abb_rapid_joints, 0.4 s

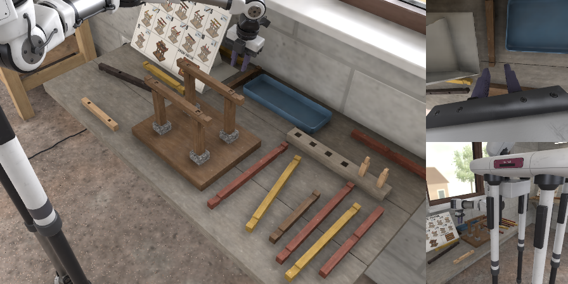R joints -21 87 103 63 92 85 124, 862 -77 123, -4 17 -98, 23 -96 -17, 29. Torso joints 686. Base. Camera 15 -839 925, 48 51 -72, 72 -70 -1
MoveAbsJ [-20.8,87.4,103.2,63.3,91.8,85.5,123.5], vmax, fine, tool0;
g_MoveTo 28.9;
Set_torso [685.6];
Set_base [0.0,0.0,0.0];

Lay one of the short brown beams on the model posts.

MoveAbsJ [-17.1,84.3,105.7,53.4,94.7,81.3,140.4], vmax, fine, tool0;
